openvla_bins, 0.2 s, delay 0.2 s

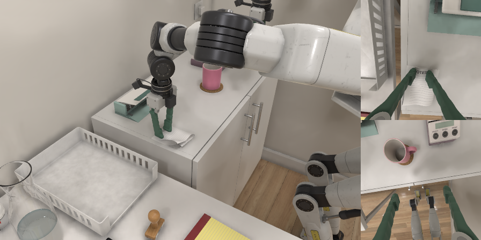R 286 -277 1186, 0 80 60, 52 -51 68, 124. L -58 35 1044, -1 80 60, 60 -48 64, 28. Camera 1469, 0 -80 -60

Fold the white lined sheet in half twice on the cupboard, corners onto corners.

128 128 128 128 128 128 255 129 127 129 128 128 128 41
